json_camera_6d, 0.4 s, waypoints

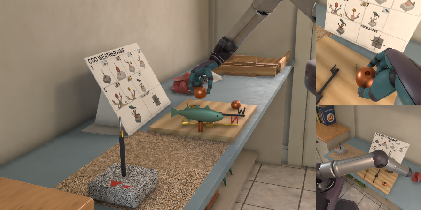R 167 -57 1504, -6 97 -23, -98 -2 18, 31, tips 16 14 124, 15 76 125, 6 44 67, -9 40 60, -21 40 54. Base. Camera 1257, -3 -96 -28
{"arm": {"position": [0.167, -0.057, 1.504], "rotation": [-0.169, -0.241, -0.956, -0.984, -0.018, 0.179], "gripper": 0.031, "thumb": [0.016, 0.014, 0.124], "index": [0.015, 0.076, 0.125], "middle": [0.006, 0.044, 0.067], "ring": [-0.009, 0.040, 0.060], "little": [-0.021, 0.040, 0.054]}, "base": [0.000, 0.000, 0.000]}

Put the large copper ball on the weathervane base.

{"arm": {"position": [0.120, -0.086, 1.390], "rotation": [-0.168, -0.242, -0.956, -0.984, -0.017, 0.178], "gripper": 0.016, "thumb": [0.017, 0.035, 0.121], "index": [0.017, 0.055, 0.121], "middle": [0.006, 0.045, 0.063], "ring": [-0.009, 0.041, 0.057], "little": [-0.022, 0.040, 0.051]}, "base": [0.000, 0.000, 0.000]}
